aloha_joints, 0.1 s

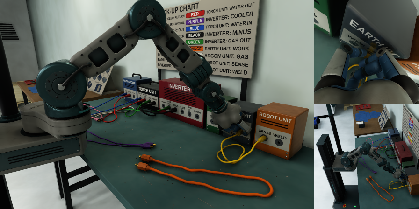R joints 68 -57 48 96 -9 -7 80, 716 -223 61, 70 1 -71, 2 -100 0, 19, tips 0 -12 153, -13 0 128, 0 26 158, 23 0 97. Torso joints 593. Base. Camera 88 -726 391, 45 85 -28, 88 -47 -2
[1.193, -0.995, 0.833, 1.669, -0.151, -0.125, 1.397, 0.12, 0.000, -0.012, 0.153, -0.013, 0.000, 0.128, 0.000, 0.026, 0.158, 0.023, 0.000, 0.097, 0.593, 0.000, 0.000, 0.000]

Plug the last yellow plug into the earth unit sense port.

[1.190, -0.994, 0.836, 1.666, -0.152, -0.127, 1.398, 0.20, 0.000, -0.030, 0.158, -0.013, 0.000, 0.129, 0.000, 0.023, 0.157, 0.024, 0.000, 0.099, 0.593, 0.000, 0.000, 0.000]
